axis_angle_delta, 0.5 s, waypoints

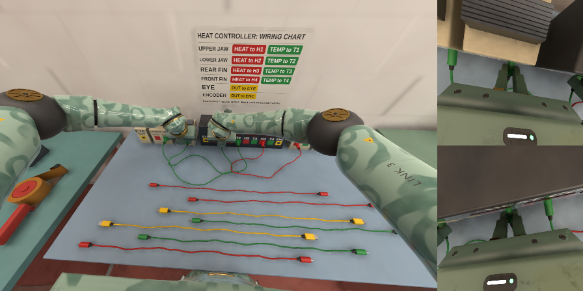R 614 17 50, 46 0 -89, 0 -100 0, 12. L 611 177 50, 42 -2 -91, 0 -100 2, 12. Base. Camera 143 5 535, 68 4 -73, 6 -100 0

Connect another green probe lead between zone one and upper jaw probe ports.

right position: -0.2 -0.1 0.0; rotation: -0.08 1.00 -0.04 0.5; gripper: 2.3
left position: -0.2 0.0 0.0; gripper: 2.3
base: -0.1 0.0 0.0
